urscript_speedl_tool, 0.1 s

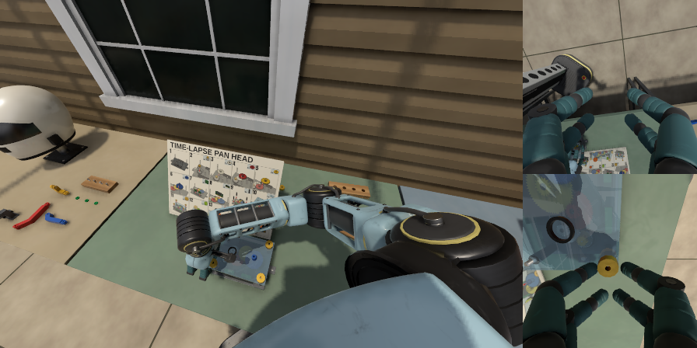R -163 588 179, -11 99 3, -26 0 -97, 26, tips 18 -22 131, 19 20 131, -19 11 128, -19 -10 128. L -500 306 -155, 0 100 0, -91 0 42, 40, tips 19 28 131, 19 -28 131, -19 -28 131, -19 27 131. Base. Head -30 48. Camera 677, 0 74 67, 100 0 0

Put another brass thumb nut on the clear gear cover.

speedl(in_tool([0.013, 0.036, 0.000, -0.22, 0.00, -2.07]), a=5) # right
rq_move(184) # right
set_thumb([0.009, 0.011, 0.007]) # right
set_index([0.000, 0.000, 0.000]) # right
set_middle([0.000, 0.020, 0.011]) # right
set_ring([0.000, -0.012, 0.011]) # right
speedl(in_tool([0.000, 0.000, 0.000, 0.00, 0.00, 0.00]), a=5) # left
rq_move(163) # left
set_thumb([0.000, 0.000, 0.000]) # left
set_index([0.000, 0.000, 0.000]) # left
set_middle([0.000, 0.000, 0.000]) # left
set_ring([0.000, 0.000, 0.000]) # left
set_base([0.000, 0.000, 0.00])
set_head([0.00, 0.00])
